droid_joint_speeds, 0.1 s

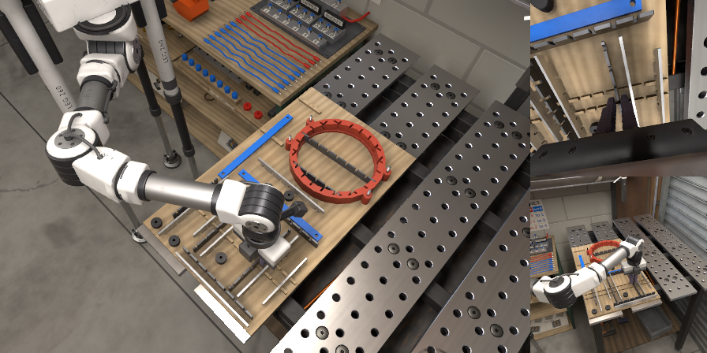R joints 39 100 -88 77 -81 94 -60, 838 4 42, 0 0 -100, 99 16 0, 11. Torso joints 639. Base. Camera 1077 -176 859, -41 32 -85, 60 80 1

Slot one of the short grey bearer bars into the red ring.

[0.01, -0.01, -0.01, 0.01, -0.01, -0.01, 0.01, 0.90, 0.000, 0.000, 0.000, 0.00]
